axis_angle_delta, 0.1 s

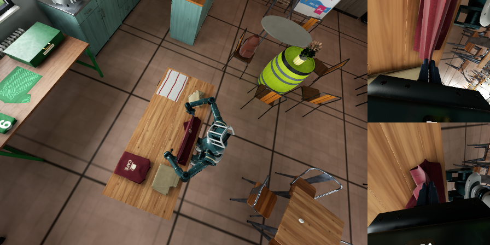R 377 -291 893, -56 -2 -83, -83 -4 56, 4. L 345 346 894, -56 -2 -83, -82 -4 56, 4. Base. Camera 430 604 2724, 1 -37 -93, -91 -39 15

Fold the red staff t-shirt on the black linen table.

right position: 1.4 0.0 -1.4; rotation: 0.21 0.92 0.34 1.4; gripper: 0.2
left position: 1.4 0.0 -1.5; rotation: 0.11 0.99 -0.03 1.1; gripper: 0.2
base: 0.0 0.0 0.0
